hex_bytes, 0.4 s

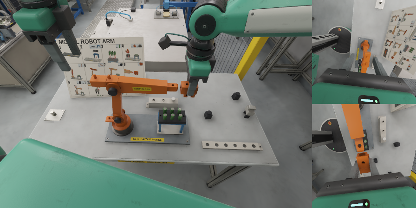R 110 339 332, 0 100 0, 3 0 100, 30. L -219 222 322, 0 100 0, 4 0 100, 58. Base. Head 17 52. Camera 624, 0 79 61, 100 0 0

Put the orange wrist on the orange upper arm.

8CA8087FB800800800FEE800800800800800800791800800800800800
